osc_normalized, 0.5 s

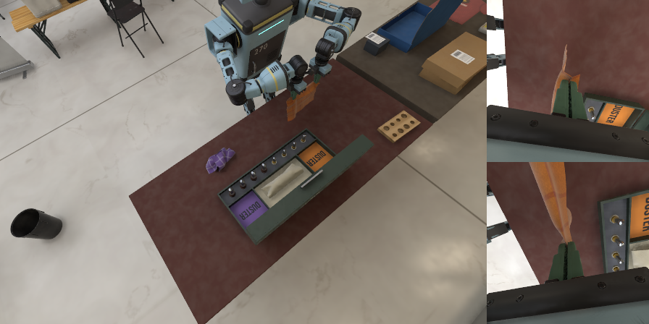R 430 -97 1051, 0 0 -100, 100 0 0, 2. L 429 77 1052, 0 0 -100, 100 0 0, 2. Base. Camera 1022 -785 2036, -41 21 -89, 60 79 -9

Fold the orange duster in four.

[0.000, 0.000, 0.000, 0.000, 0.000, 0.000, 1.00, 0.000, 0.000, 0.000, 0.000, 0.000, 0.000, 1.00, 0.000, 0.000, 0.000]
